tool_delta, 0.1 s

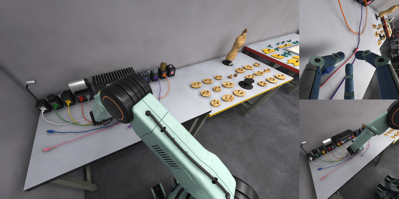R -94 610 473, 62 49 61, 79 -41 -46, 25, tips 0 -19 147, 20 11 147, -16 10 147. Base. Camera 681, 0 75 67, 100 0 0

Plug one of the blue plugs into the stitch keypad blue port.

R483491496495487504499i500500500m500500500
